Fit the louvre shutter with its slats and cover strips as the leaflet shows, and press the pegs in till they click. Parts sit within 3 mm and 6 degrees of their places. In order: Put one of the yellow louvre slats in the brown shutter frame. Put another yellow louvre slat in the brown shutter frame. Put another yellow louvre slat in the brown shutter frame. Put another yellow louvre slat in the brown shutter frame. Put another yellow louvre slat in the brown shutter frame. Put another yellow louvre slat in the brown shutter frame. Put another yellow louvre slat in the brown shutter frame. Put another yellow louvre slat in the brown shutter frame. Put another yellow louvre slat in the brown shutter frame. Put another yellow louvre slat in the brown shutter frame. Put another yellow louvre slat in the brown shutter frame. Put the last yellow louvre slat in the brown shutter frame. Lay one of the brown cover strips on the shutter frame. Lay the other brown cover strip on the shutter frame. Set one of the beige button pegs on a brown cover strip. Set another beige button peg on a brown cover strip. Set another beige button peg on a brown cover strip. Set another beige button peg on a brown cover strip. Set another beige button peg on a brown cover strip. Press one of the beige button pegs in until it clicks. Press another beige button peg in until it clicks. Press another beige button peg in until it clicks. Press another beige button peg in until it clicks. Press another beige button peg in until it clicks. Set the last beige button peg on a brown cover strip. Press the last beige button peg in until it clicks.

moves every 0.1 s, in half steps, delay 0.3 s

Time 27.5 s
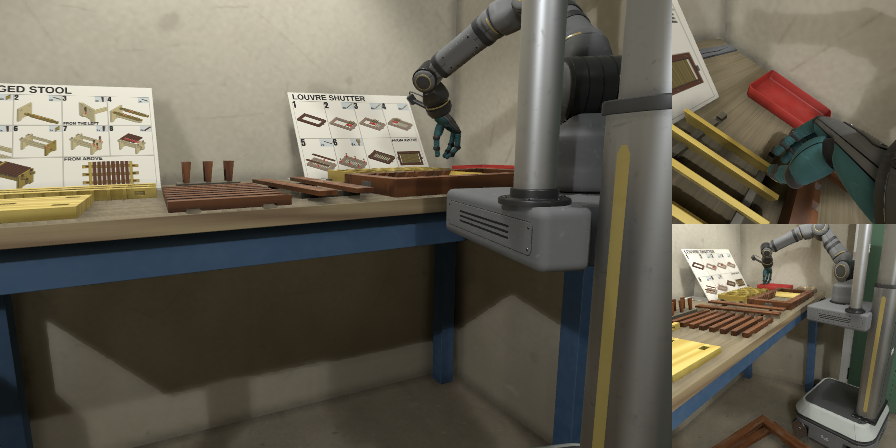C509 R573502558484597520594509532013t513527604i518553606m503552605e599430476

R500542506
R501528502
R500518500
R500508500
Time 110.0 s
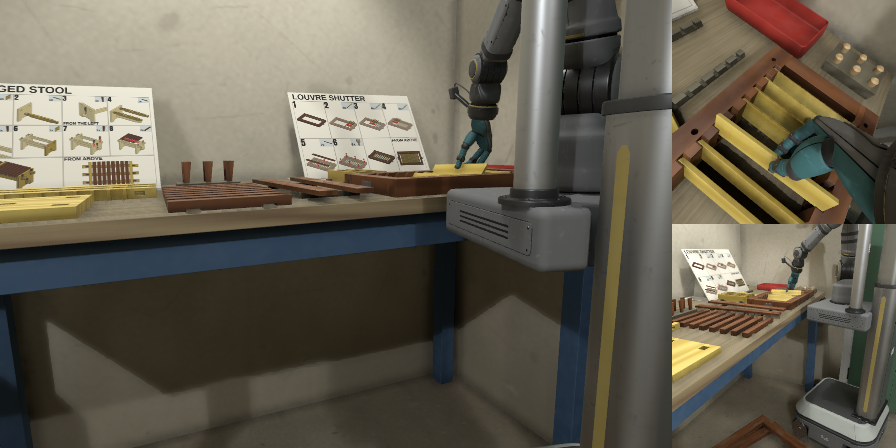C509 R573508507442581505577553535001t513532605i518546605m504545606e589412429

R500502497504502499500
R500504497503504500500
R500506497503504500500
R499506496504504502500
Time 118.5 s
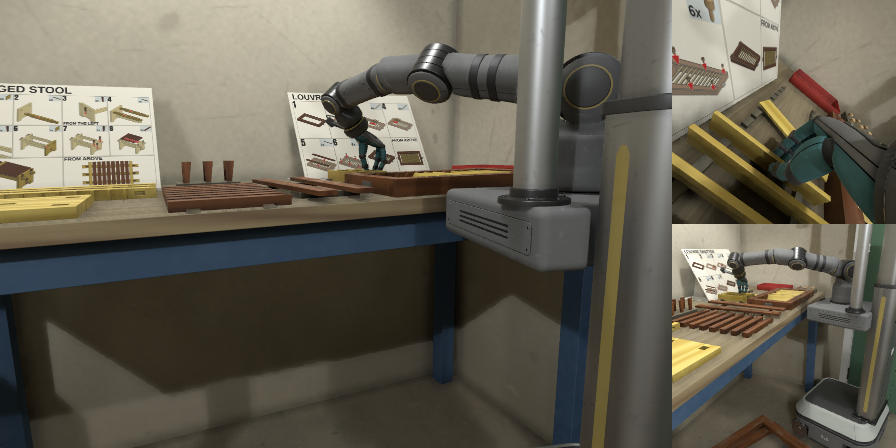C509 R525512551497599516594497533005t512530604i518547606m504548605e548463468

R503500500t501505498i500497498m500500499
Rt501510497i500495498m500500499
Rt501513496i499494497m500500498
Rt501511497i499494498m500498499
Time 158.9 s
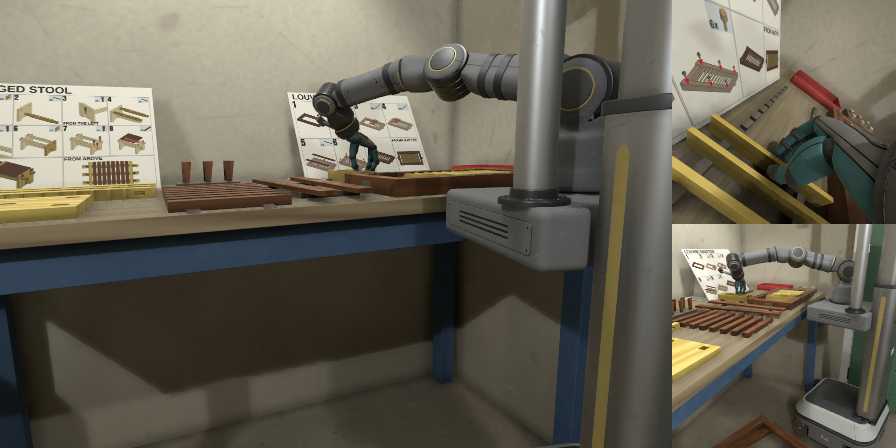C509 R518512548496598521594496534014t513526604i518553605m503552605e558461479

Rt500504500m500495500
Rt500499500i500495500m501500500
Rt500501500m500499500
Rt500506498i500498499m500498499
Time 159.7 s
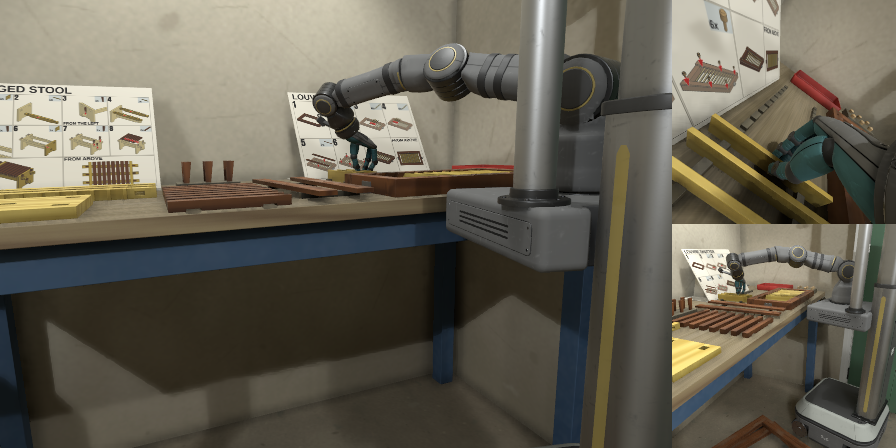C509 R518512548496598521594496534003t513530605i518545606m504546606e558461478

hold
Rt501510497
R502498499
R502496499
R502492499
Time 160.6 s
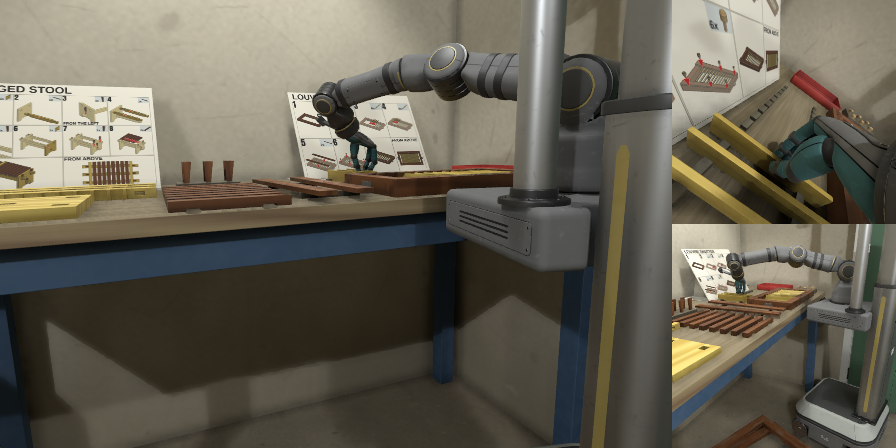C509 R518511548496598521594496534001t513532605i517546605m503546606e558461478

R503460500
R501452502
R501448502
R501454502
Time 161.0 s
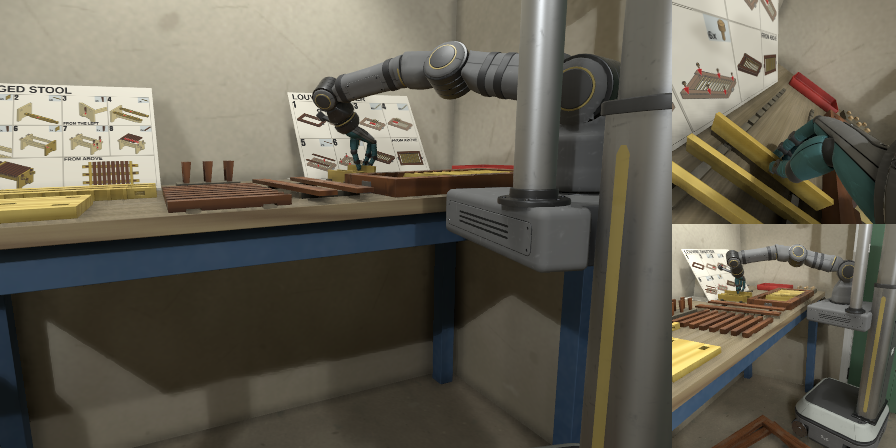C509 R518508548496598521594496534001t513532605i517546606m503546606e558460478

R503464500
R502478499
hold
hold
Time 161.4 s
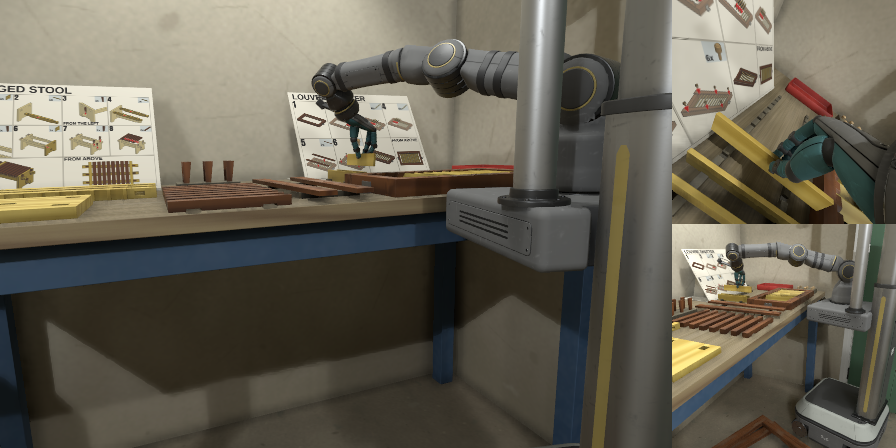C509 R518500548496598521594496534001t513532605i517546606m503546606e557460477

hold
R506500495500500503500
R511500482500500506500e543446516
R521498463496500511500e573410517
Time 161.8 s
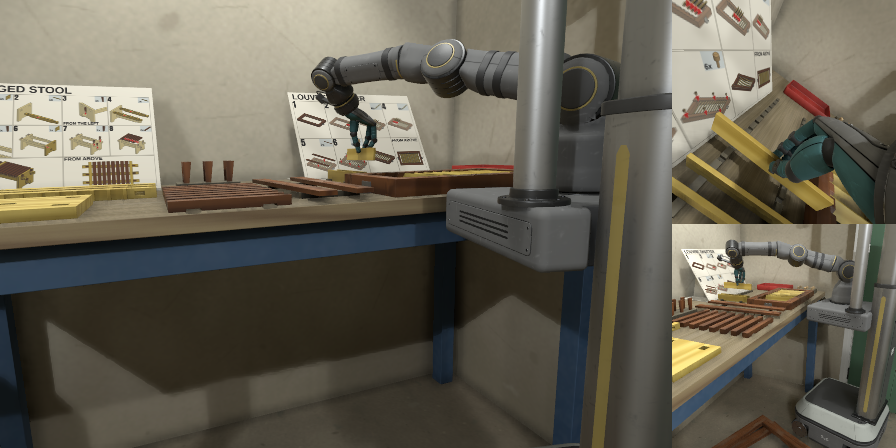C509 R518497548496598521594496534001t513532605i517546606m503546606e556460476

R528496444493500517500e587398509
R535496425491498521500e597392496
R540502412490498525500
R544504407488498526500
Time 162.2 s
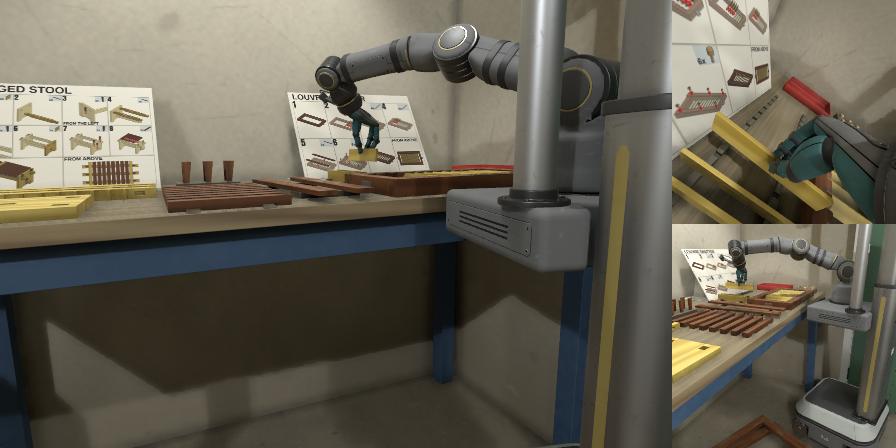C509 R520497543491598520594502534001t513532605i517546606m503546606e566447478

R547504404487498527500
R547504404487498527500
R547504404487498527500
R545504405487498525500
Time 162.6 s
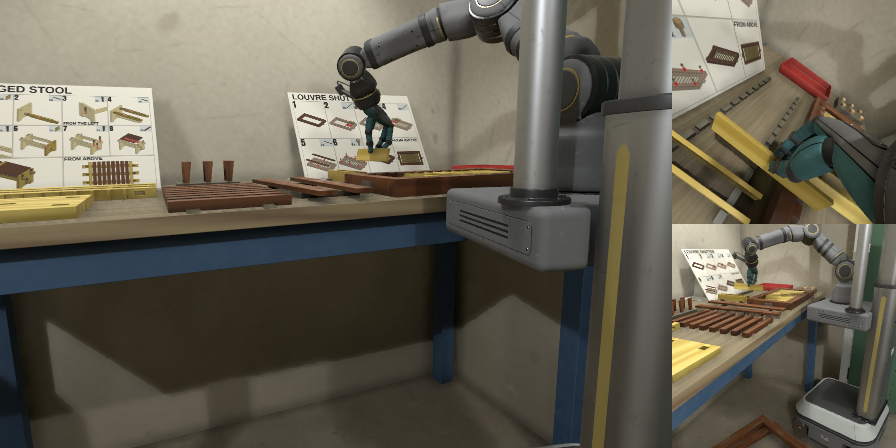C509 R526498530478596516593515535001t513532605i517546606m503546606e579434476

R545502405487498525500e556442409
R545502405485498526500e543446388
R545502408487498527500e519450360
R536508419488498523500
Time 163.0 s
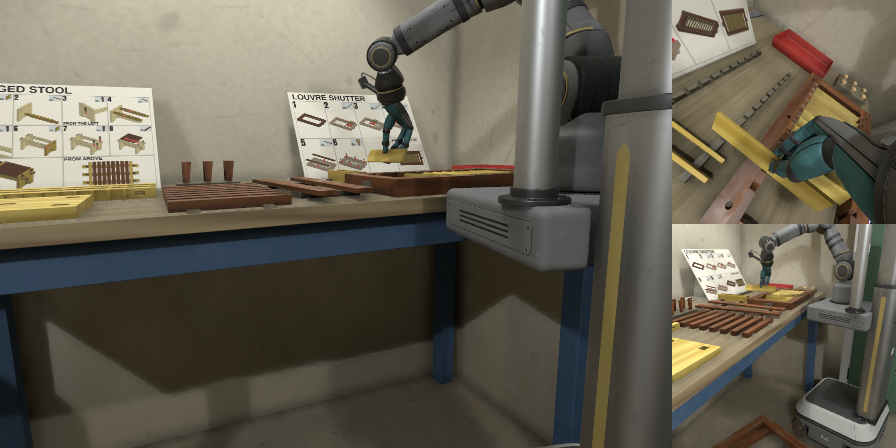C509 R533498513463592509588532535001t513532605i517546606m503546606e592421464

R524514437492498518500t500510497
R510516462
R500514482
R495510494
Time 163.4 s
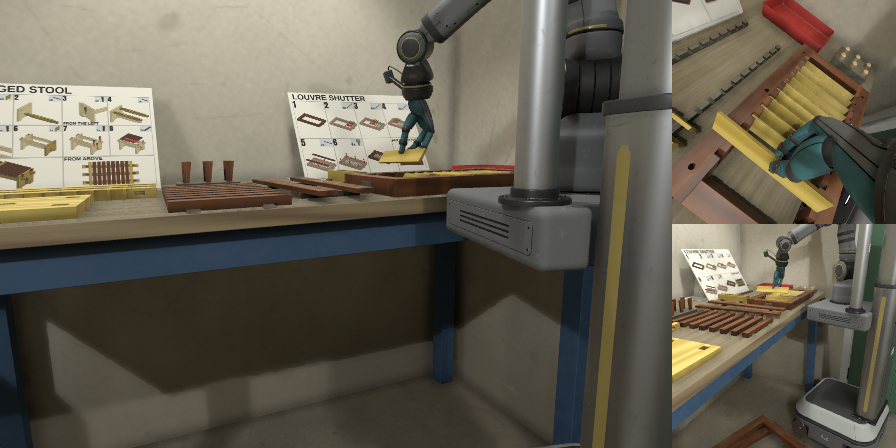C509 R540500496449586503582548533001t513532605i517546606m503545606e594411436

R494508500498500501500
R496504501
hold
hold
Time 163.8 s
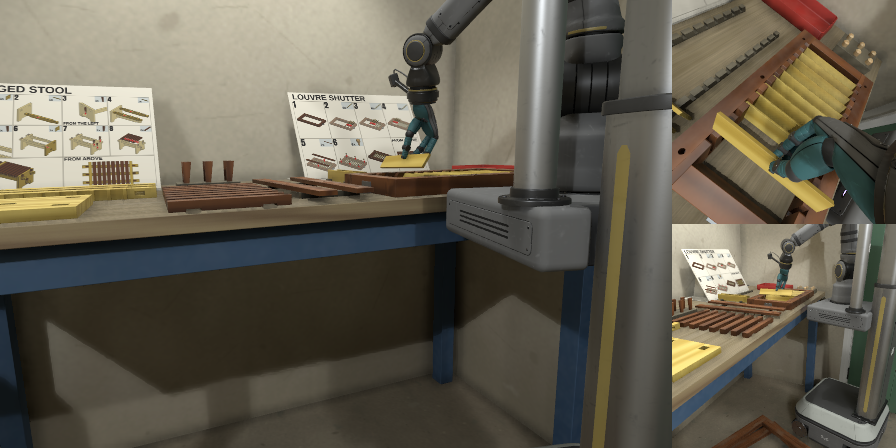C509 R540502494447585501581550532001t513532605i517546606m503545606e593411434

hold
R500502500501500502500
R500504500
R499506498504500502500
R499506498505500503500
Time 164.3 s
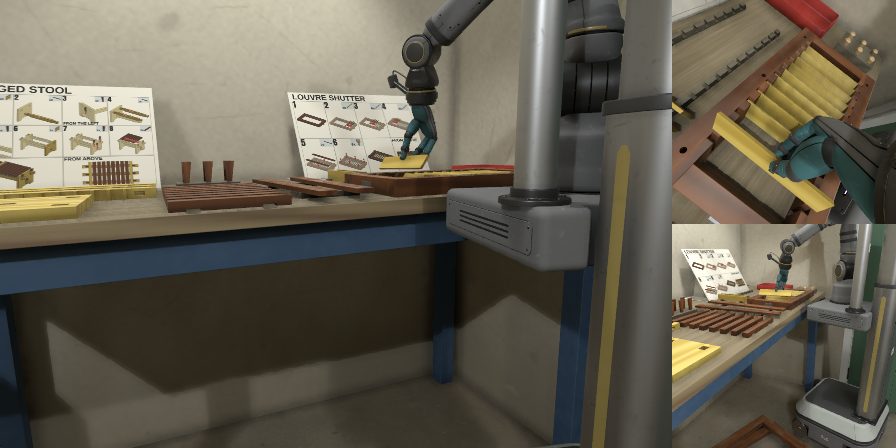C509 R539502494447585501580550532001t513532605i517546606m503545606e593411435

R497506497507500505500
R499508498507500505500
R499506498507500505500
R499504498
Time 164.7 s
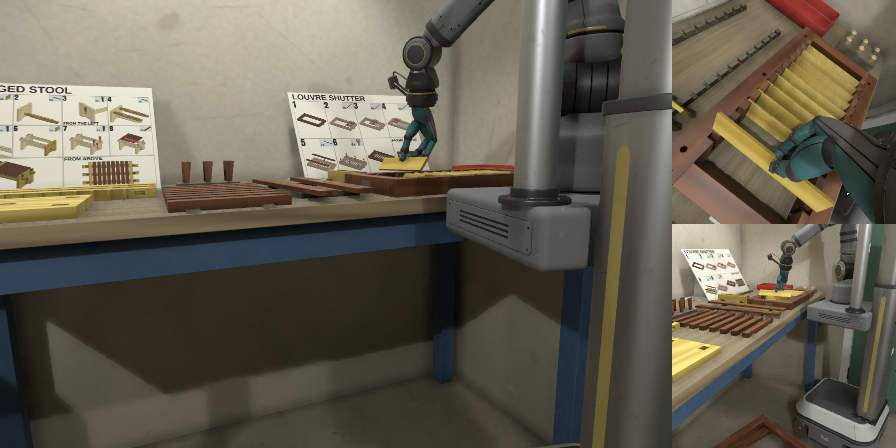C509 R539503494446584503580550533001t513532605i517546606m503545606e592411433

hold
hold
R501500502
hold
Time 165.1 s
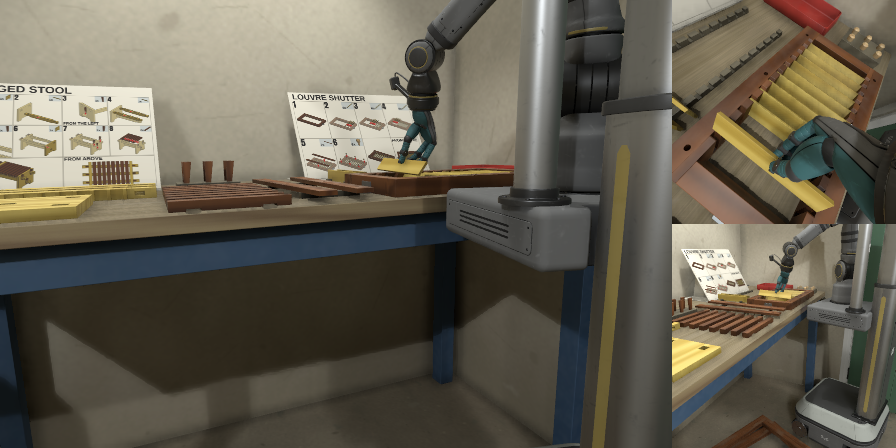C509 R538504493444583506579551535001t513532605i517546606m503545606e591411431

hold
hold
hold
R501500502t499510496
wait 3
R498500501501502502500
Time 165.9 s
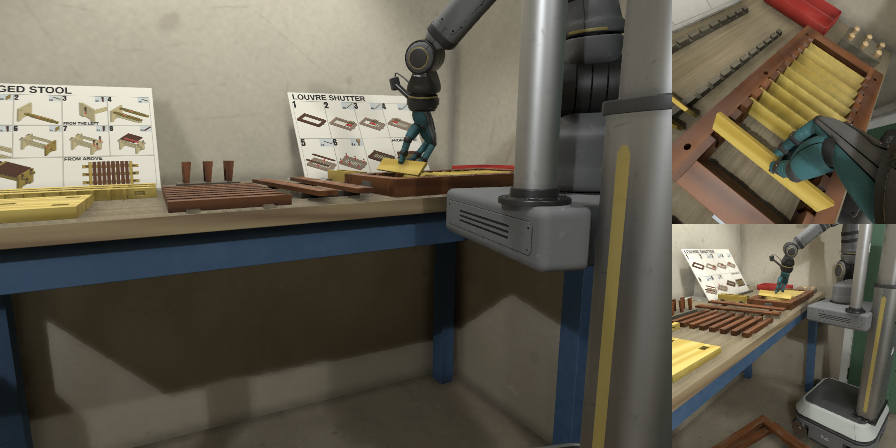C509 R538504493444582506579551535001t512532605i517546606m503545606e591411431

R498502501
R498504501503504500500
R500506500
R499506498503504500500
R497506497503504500500
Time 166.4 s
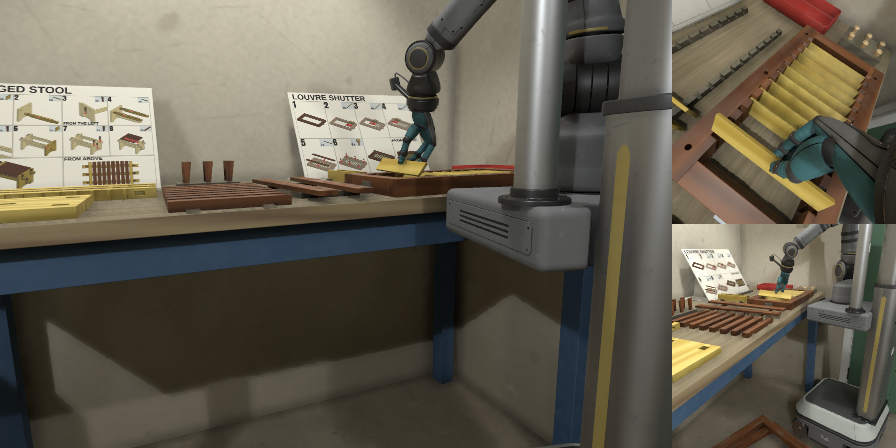C509 R538505493443582507579551535001t512532604i517546606m503545606e592411431

R497504497503504500500
R499504498503502500500
R500502497e493500492
Re494500490
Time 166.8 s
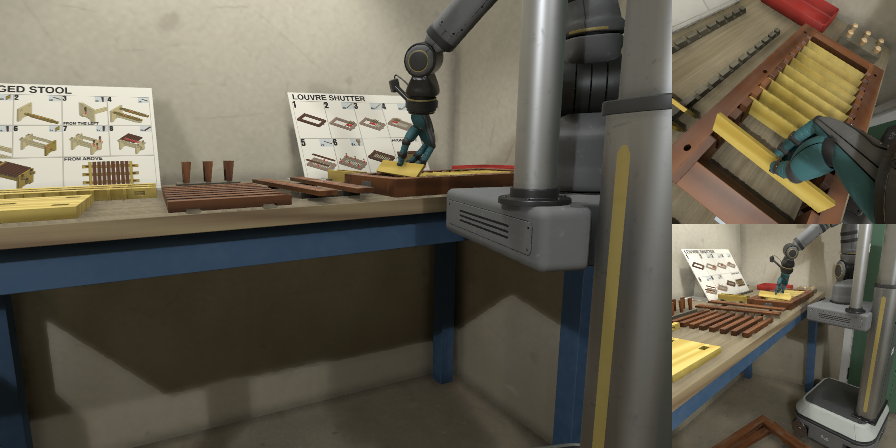C509 R537506493444582510579550534001t512532604i517546606m503545606e592411433

hold
hold
hold
R500500500
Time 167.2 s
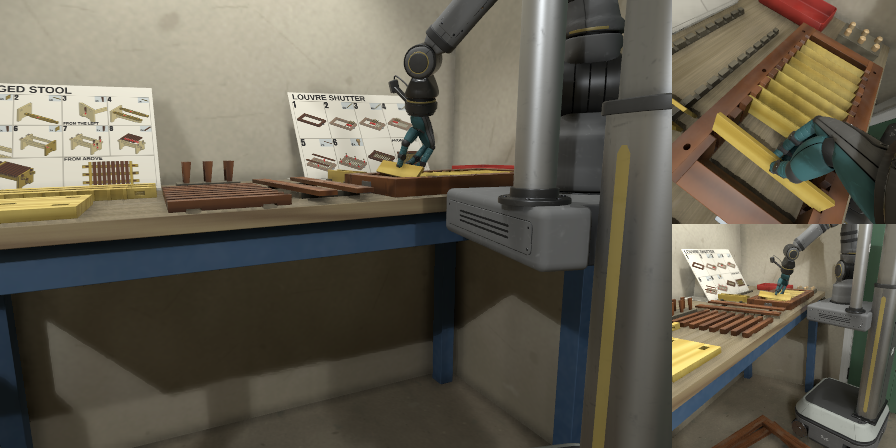C509 R537506492444582511580550534001t512532604i517546606m503545606e592411433

R498502501499500498500
R498502501497498497500e521502540
R497504503495496497500e526502551
R497504503495494497500e521504545
R496504501493494498500e518506545
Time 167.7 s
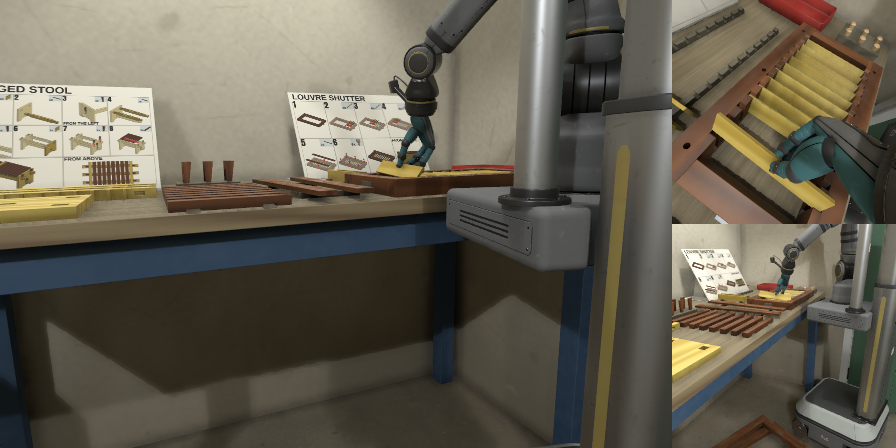C509 R537507492444582511580550534001t512532604i517546606m503545606e594411436

R497504503
R498502504496498498500t500509497i500493497
hold
hold
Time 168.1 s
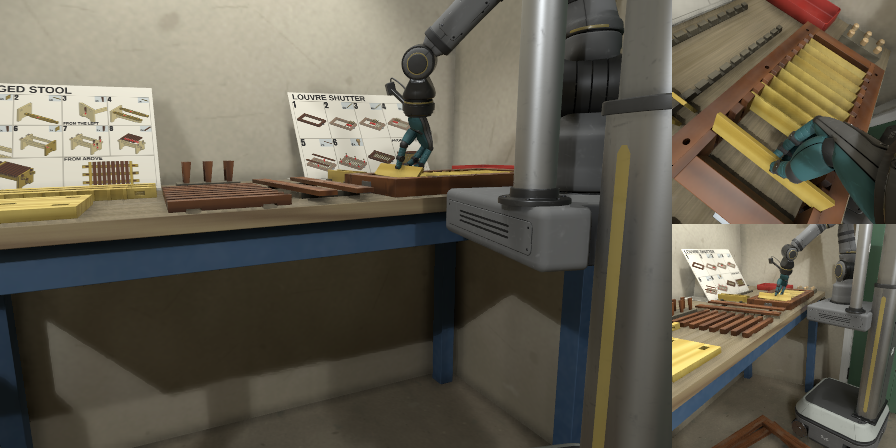C509 R536507492445583507580549535001t512532604i517546606m503545606e596412442

hold
Rt500507498i500495498m500497498
Rt500502499i500498499m500499499
Rt500499500i500501500m500501500
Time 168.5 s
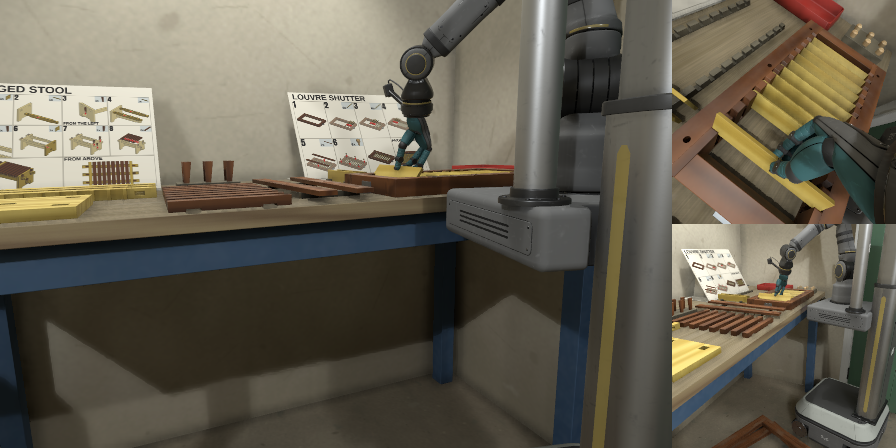C509 R536508492446584505580549534001t512531604i518545605m503545606e597413445

Rt500499500i500502500m500502500
Rt500499500i500502500m500502500
Rt500498500i500503500m500503500
Rt500496500i500504500m500504500
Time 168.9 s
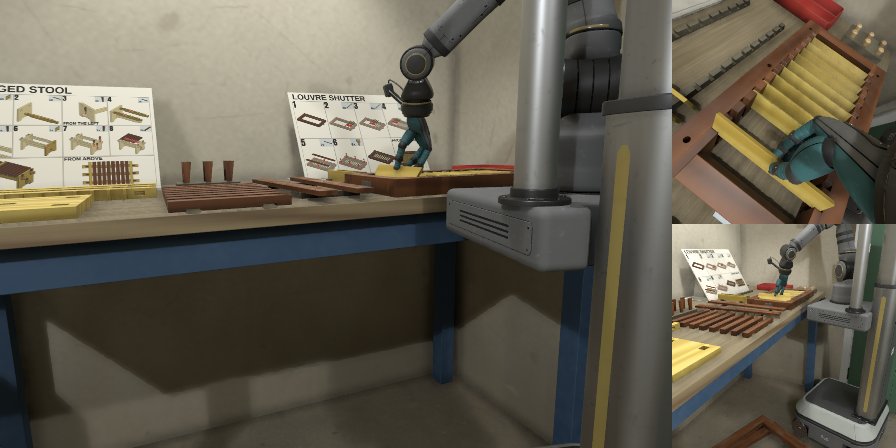C509 R536508492446584505580549534004t512530605i518547605m503546605e597413445

Rt500497500
Rt500499500m500503500
Rt501500500
hold
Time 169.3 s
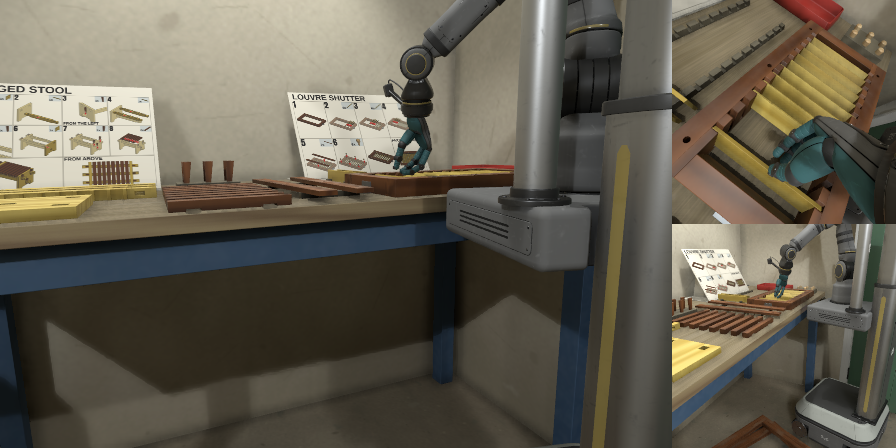C509 R536508492446584505580549534010t512527605i518550605m503550605e597413445

hold
R503494500
R505488503
R505476515
R501466528
R485464553502500496500
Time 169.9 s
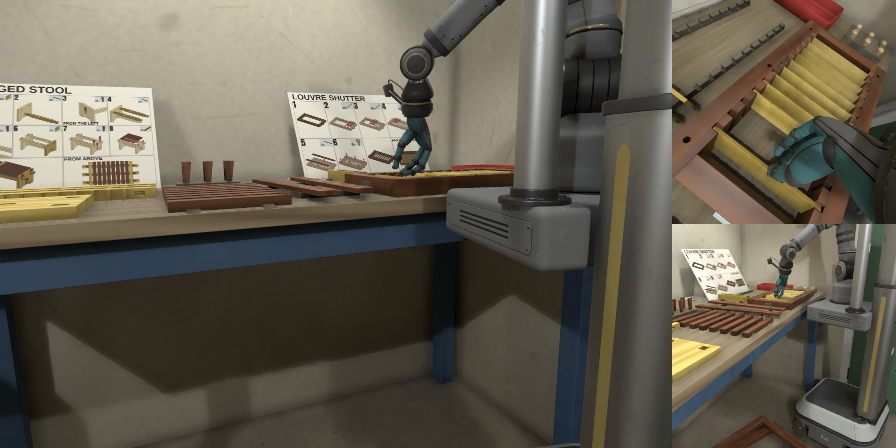C509 R536508492446584505580549534012t513527605i518551605m503552605e597412445

R471472573505500490500
R458484592510502481500
R453496599513504473500
R450500601516506470500
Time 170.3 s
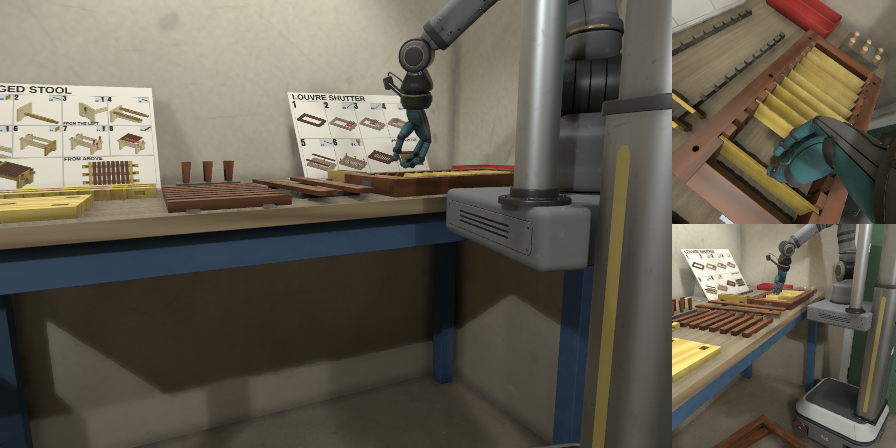C509 R536502496446584505580549535012t513527605i518551605m503552605e598412444

R449502600516506470500e425574591
R449500600516506470500
R449500600516506470500
R446500600516506470500
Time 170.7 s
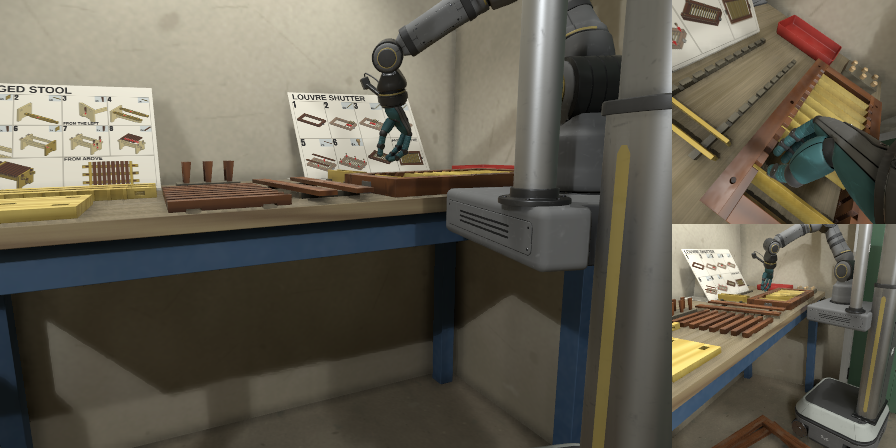C509 R527501514460591512587533536012t513527605i518551605m503552605e589424469

R448502598518506471500
R453506589516504473500
R459510581514504477500
R470520560511502482500
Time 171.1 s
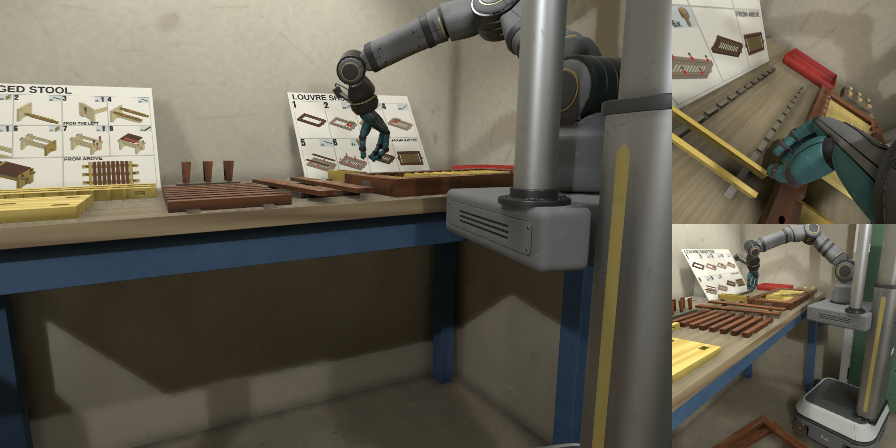C509 R520501530476595520592516535012t513527605i518551605m503552605e577435476

R482536537509502489500
R493544517
R500542506
R501532502
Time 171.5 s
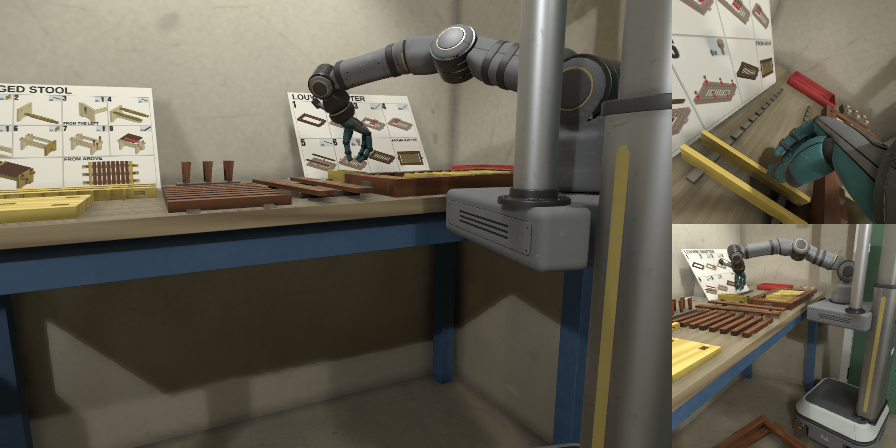C509 R513503544491596527594500533012t513527605i518551605m503552605e559455477

R503520500
R502512499
hold
hold
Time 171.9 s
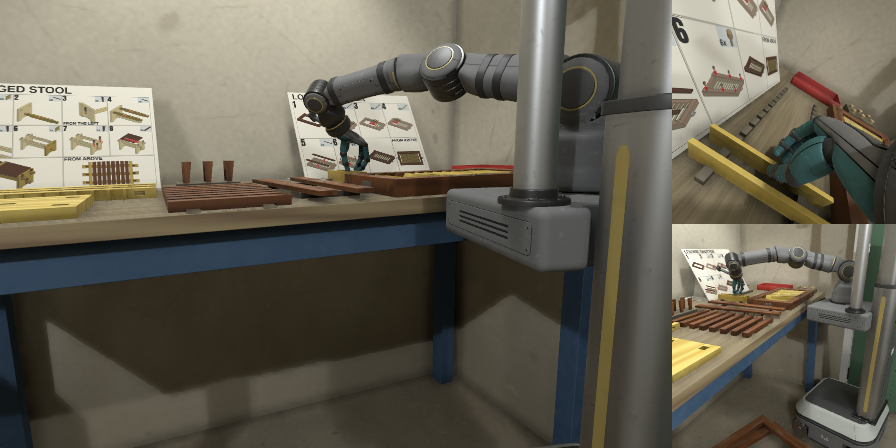C509 R512511546493595530595497532012t513527605i518551605m503552605e556462476

hold
R502500499
R502500496
hold
R502498496
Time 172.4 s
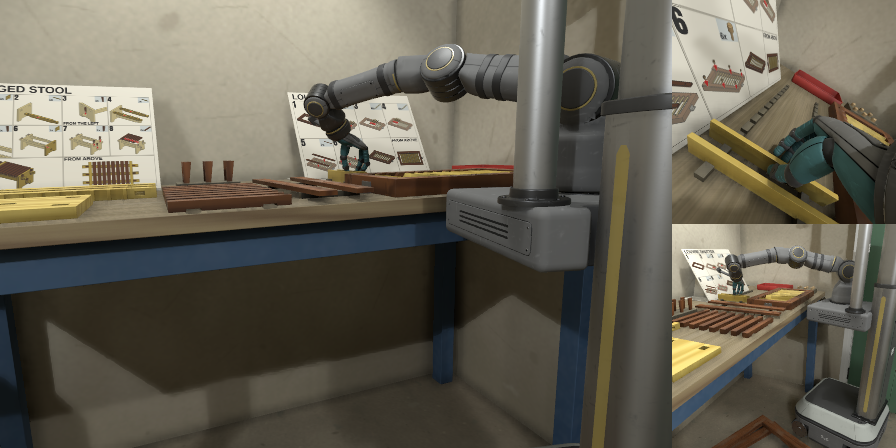C509 R512512546493595530595497533012t513527605i518551605m503552605e556462477

hold
hold
hold
hold
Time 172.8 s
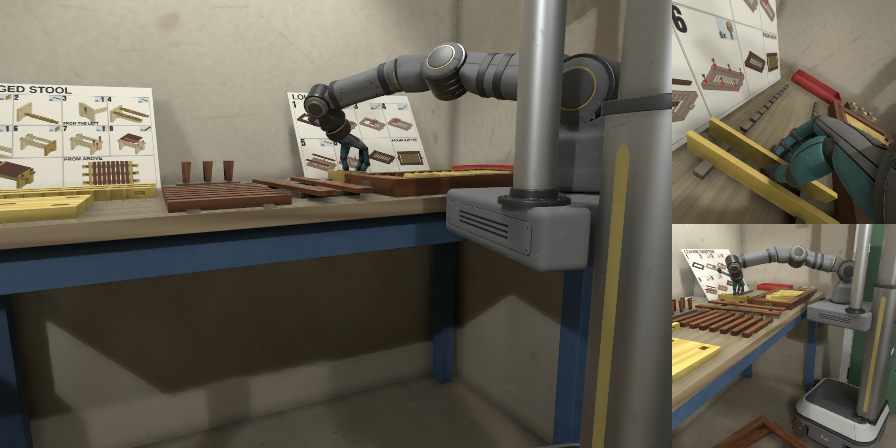C509 R512512545493595530595497533012t513527605i518551605m503552605e556461477

hold
Rt500506500i500495500m500495500
hold
Ri500495500m500495500
Rt500506500i500494500m500494500
Rt500503499i500499499m501499499
Rt501507497i499497498m501498498
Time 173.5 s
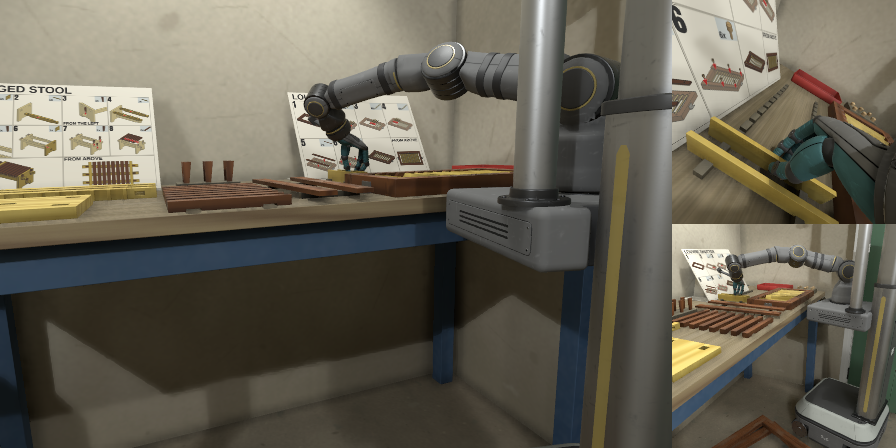C509 R512512545493595530595497533004t513531605i518548605m503548606e556461477

Rt501511495i499495497m501497497
Rm500497498
Rt501509497
hold
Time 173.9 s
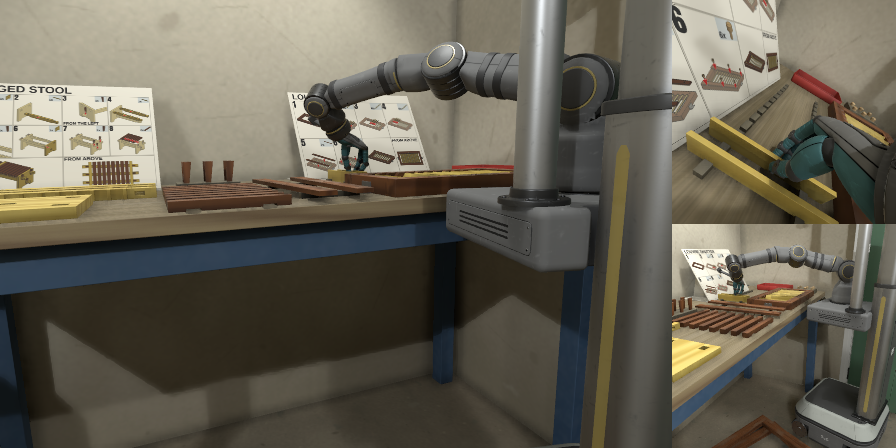C509 R512512545493595530595497533002t513532604i518547605m504547605e556461477

hold
hold
hold
hold
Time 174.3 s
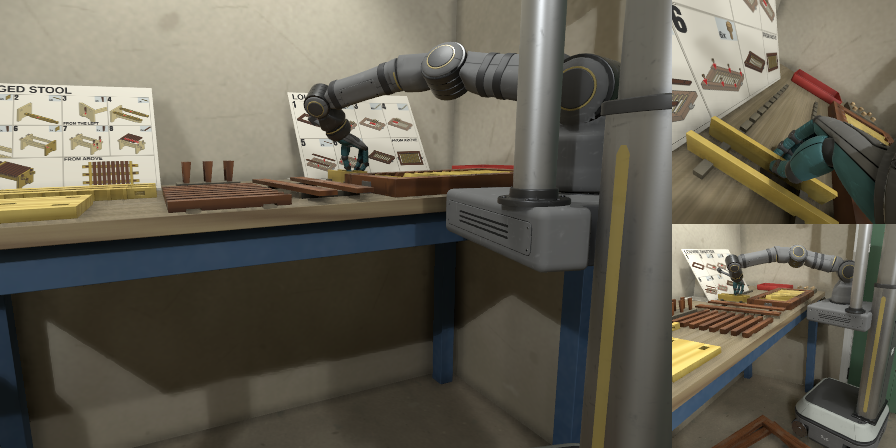C509 R512512545493595530595497533002t513532604i518547605m503547605e556461477

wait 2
R503498497
R503494497
R503490497
R503486500
R501480502
R501474502
R501464502
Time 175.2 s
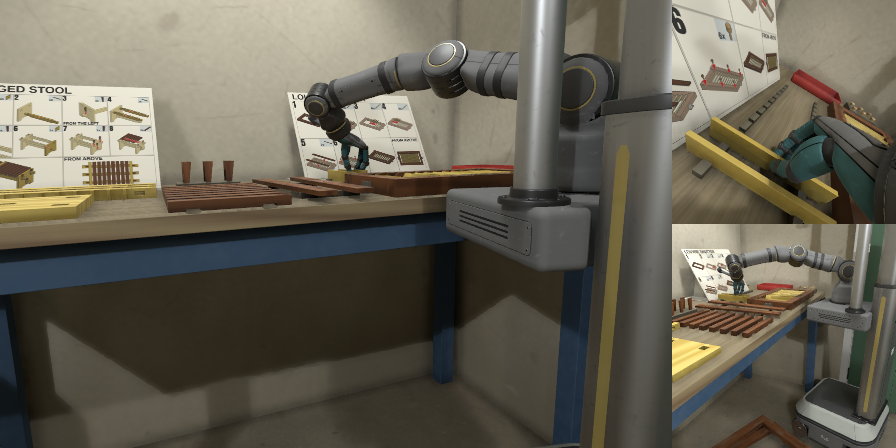C509 R512511545493595530594497533002t513532604i518547605m503547605e557460477

R503456500
R503450500
R503450500
R501460502
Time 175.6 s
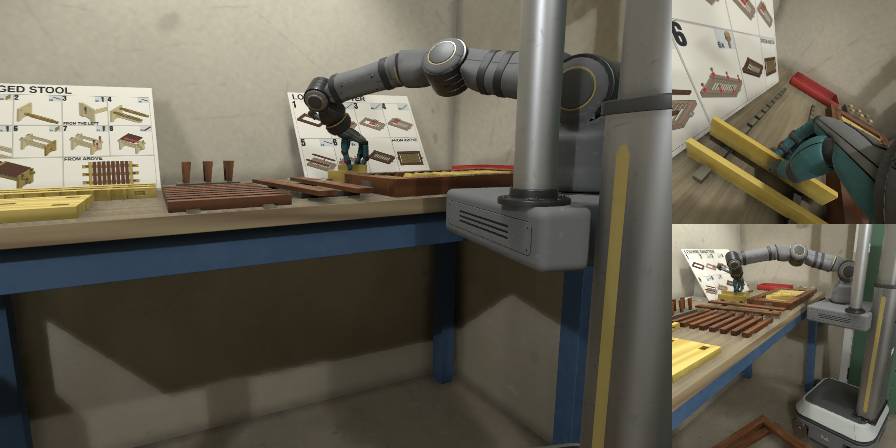C509 R512508545493595530594497533002t513532604i518547605m503547605e557459476

R501470502
hold
R503492500
hold
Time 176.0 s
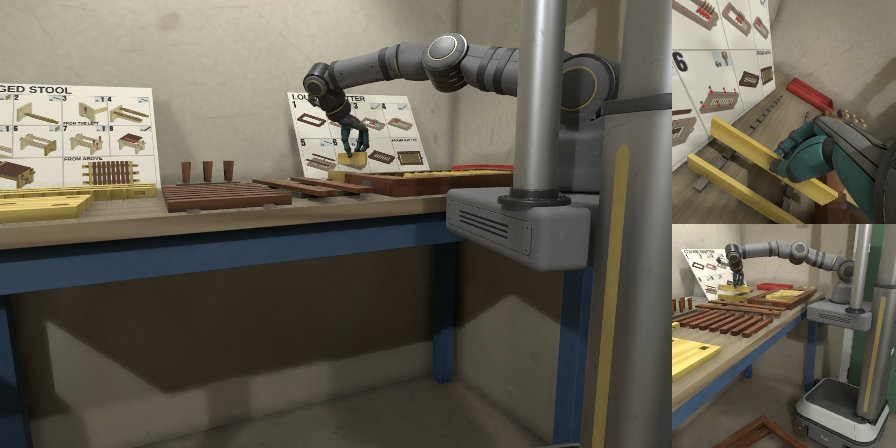C509 R512499545493595530594497533002t513532604i518547605m503547605e556457475

hold
hold
R506500495498500501500
R512500487498500504500e533462514
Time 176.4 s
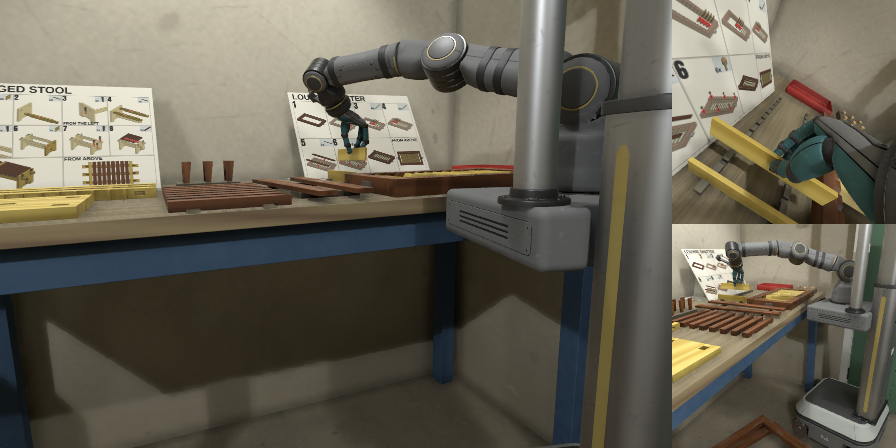C509 R512497545493595530594497533002t513532604i518547605m503547605e556457475

R525500471498498510500e564428519
R536498456495498515500
R547498438493498519500
R553498430493500522500
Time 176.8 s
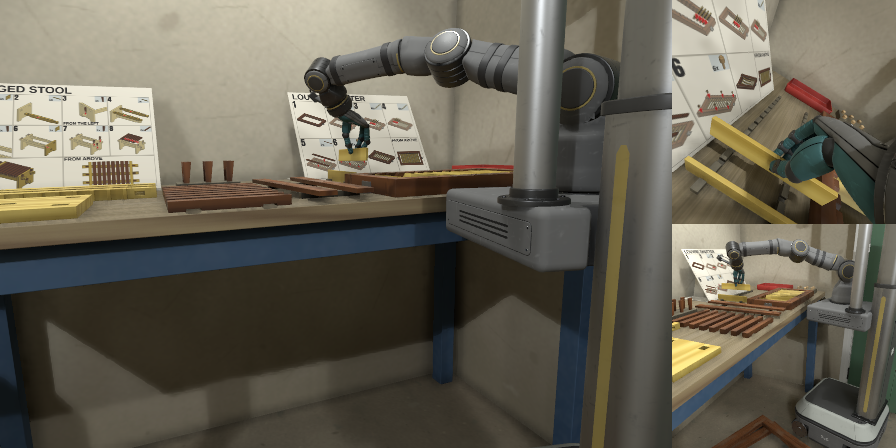C509 R513498544492595529595498532002t513532604i518547605m503547605e557455475

R558502426491500523500
R559502425490500525500
R559502425490500525500
R559500422490500525500e579432445
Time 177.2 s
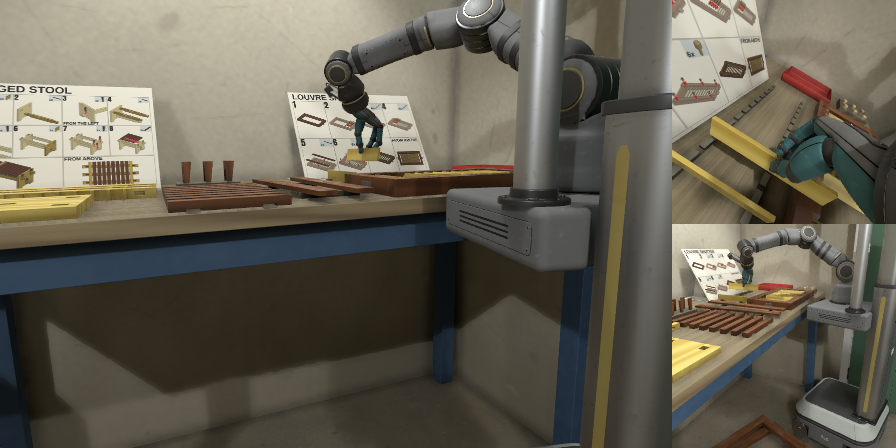C509 R521498532479594526593512534002t513532604i518547605m503547605e577435475

R559502422490500525500
R559504422490498525500
R559504422491498523500
R559502422491498523500
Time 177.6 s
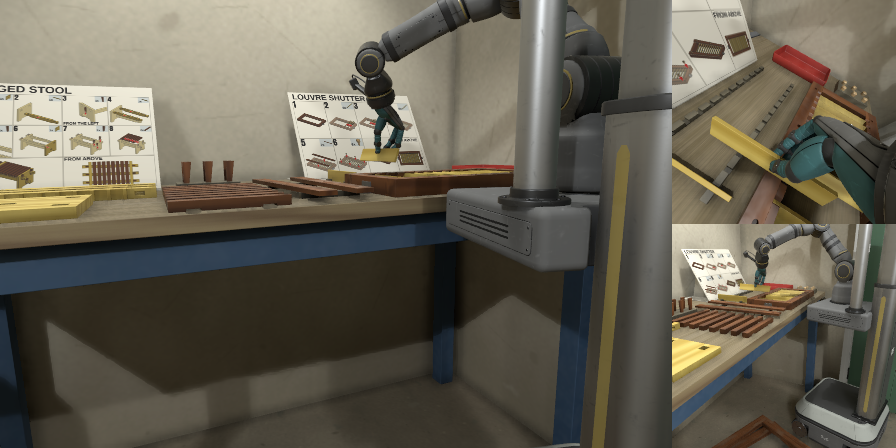C509 R531498519465591522591527533002t513533604i518547605m503547605e591422466

R559504422490498522500
R558506426489500520500e450478308
R545510439492500518500e448498339
R529508454496500517500
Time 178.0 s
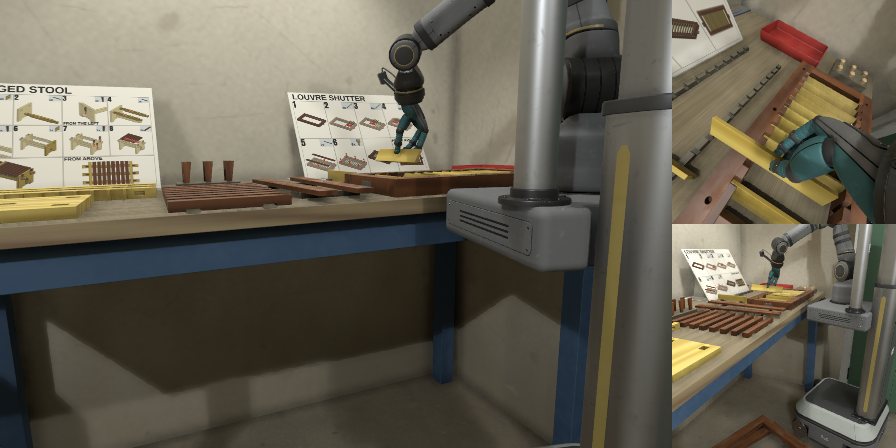C509 R541499505452586517585541532001t513533604i518547605m503547605e596412443

R513510473
R501514486
R495512497498500501500
R494510500
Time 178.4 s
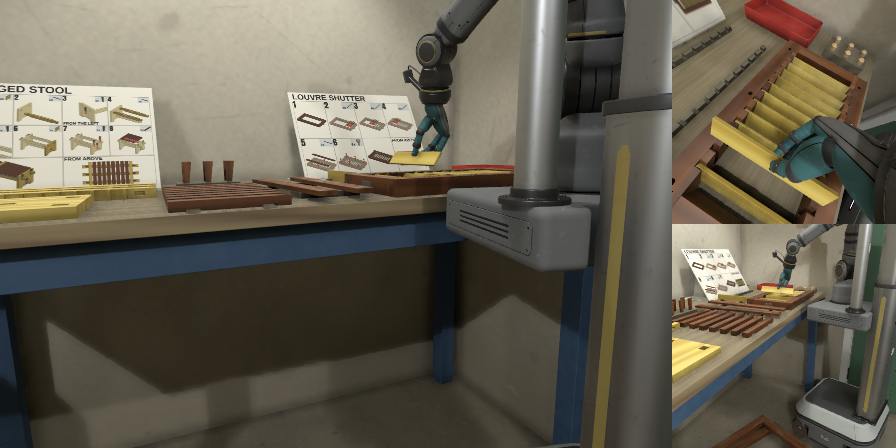C509 R546501496445582514581549531001t513533604i518547605m503547605e589412423

hold
hold
hold
hold
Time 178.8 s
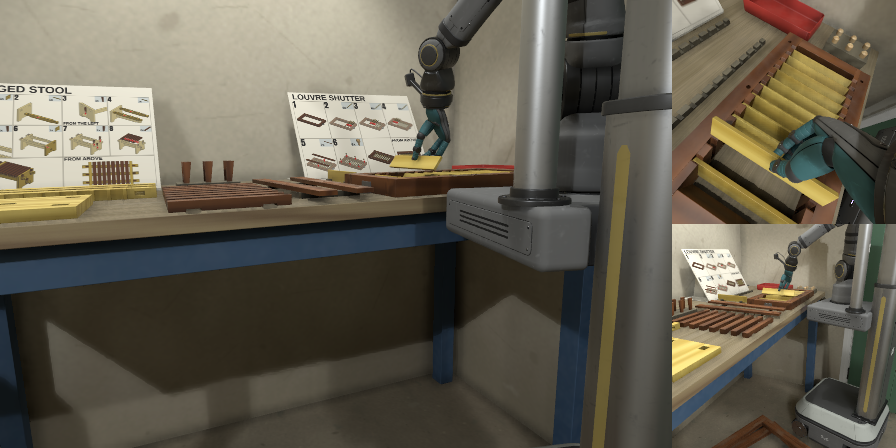C509 R546503495444582514581550531001t513533604i518547605m503547605e589412422

hold
hold
R500500503
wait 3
R500500503500500503500
R498502501
